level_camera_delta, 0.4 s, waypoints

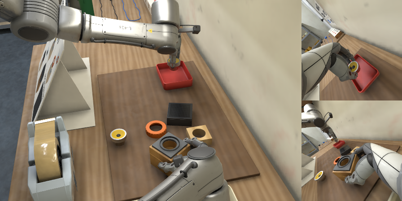R 28 619 586, -61 50 61, 71 0 71, 66, tips 12 10 134, 25 91 136, 7 92 135, -11 92 131. L 50 577 978, 0 100 2, -11 2 -99, 37, tips 14 -23 134, 26 -76 136, 6 -76 136, -11 -46 60. Base. Camera 668, -3 61 79, 100 5 0

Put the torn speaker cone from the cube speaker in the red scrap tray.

R499502500499501500485t501545489i498474496m500486498r500494499 L501506503501500500485t500489498i499506499m500506498r500500500 B500500500
